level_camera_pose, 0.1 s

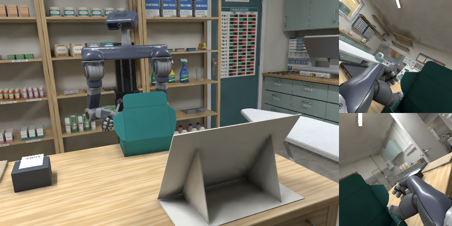R -272 368 1274, 59 8 -80, -75 -33 -58, 27, tips 15 27 124, 21 69 125, 4 67 125, -12 66 121, -27 68 109. L -40 360 1359, 2 9 -100, -93 37 2, 26, tips 15 -27 124, 21 -69 125, 4 -67 126, -12 -67 121, -28 -67 110. Base. Camera 1347, -1 25 97, 100 3 0
R432592569559508420425467442027t500500500i500500500m500500500r500500500l500500500 L490590590502509400407537502026t500500500i500500500m500500500r500500500l500500500 B500500500

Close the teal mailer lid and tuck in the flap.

R427592566569515429436465431026i500499500m500500501r499502500l500502500 L488585594500516401413548508027t500502500m500498500r500497500l500496499
